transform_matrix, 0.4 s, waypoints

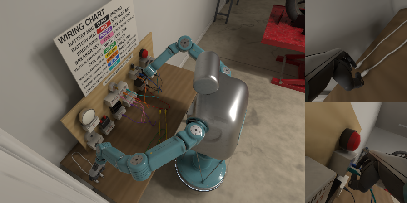R 612 -221 1031, 41 -35 -84, 4 -91 41, 10, tips 18 29 106, 18 65 108, 7 43 73. L 514 593 834, -5 0 -100, -14 -99 0, 10, tips 18 -29 106, 18 -65 108, 6 -44 74. Base. Camera 15 678 1927, 35 -52 -78, -87 -49 -6
right matrix: 0.909 0.044 0.414 0.612 0.205 -0.912 -0.354 -0.221 0.362 0.407 -0.839 1.031; gripper: 0.010; thumb: 0.018 0.029 0.106; index: 0.018 0.065 0.108; middle: 0.007 0.043 0.073
left matrix: 0.989 -0.140 -0.051 0.514 -0.140 -0.990 0.004 0.593 -0.051 0.004 -0.999 0.834; gripper: 0.010; thumb: 0.018 -0.029 0.106; index: 0.018 -0.065 0.108; middle: 0.006 -0.044 0.074
base: 0.000 0.000 0.000

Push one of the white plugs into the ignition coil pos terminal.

right matrix: 0.903 0.039 0.429 0.579 0.171 -0.946 -0.274 -0.215 0.395 0.321 -0.861 1.054; index: 0.017 0.065 0.108; middle: 0.007 0.043 0.074
left index: 0.018 -0.064 0.107
